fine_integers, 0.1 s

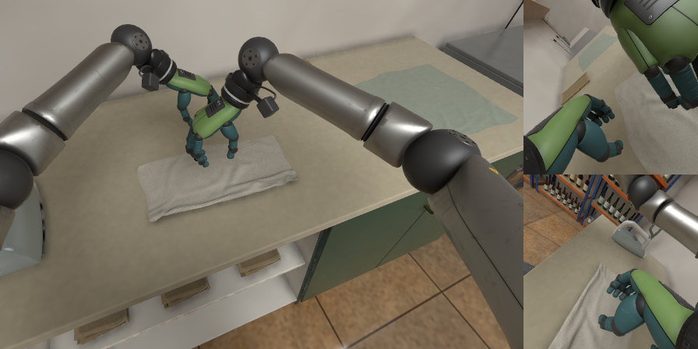R 535 100 117, 0 -1 -100, -33 94 0, 42, tips 15 18 124, 21 75 125, 4 76 125, -12 76 121, -27 78 109. L 678 156 107, -1 1 -100, -34 94 1, 42, tips 15 -18 124, 21 -76 125, 4 -76 125, -13 -76 121, -28 -78 109. Camera 127 0 547, 64 0 -77, 1 -100 0
53528,10015,11661,5269,-30912,80,4219,1512,1831,12439,2092,7515,12538,388,7584,12494,-1247,7601,12143,-2747,7780,10930,67811,15626,10706,5430,-30882,-171,4240,1513,-1830,12411,2090,-7568,12537,431,-7573,12543,-1279,-7552,12136,-2782,-7790,10918

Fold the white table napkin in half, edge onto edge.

53547,10022,11641,5255,-30913,82,4241,1545,1860,12413,2089,7534,12541,388,7526,12525,-1251,7538,12138,-2733,7766,10930,67614,14925,7206,5434,-30878,-170,4264,1500,-1843,12411,2106,-7586,12575,431,-7647,12467,-1282,-7557,12132,-2761,-7747,10903
